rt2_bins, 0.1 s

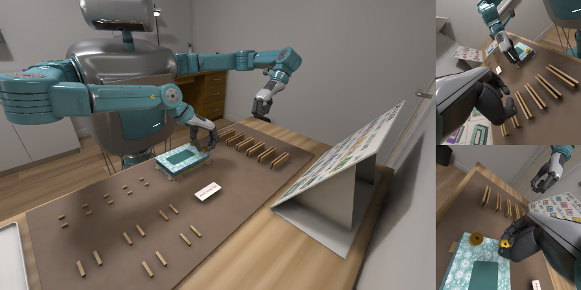R 492 46 864, 3 3 -100, 45 89 4, 16, tips 15 30 124, 24 61 125, 6 61 125. L 572 257 942, 0 0 -100, -1 100 0, 2, tips 18 -35 106, 18 -59 108, 6 -44 74. Base. Camera 932 -350 1230, -59 62 -52, 71 70 4

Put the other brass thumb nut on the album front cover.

0 128 128 128 129 129 106 251 128 128 128 128 128 128 128 129 128 128 128 128 128 128 128 250 128 128 128 128 128 128 128 128 128 128 128 128
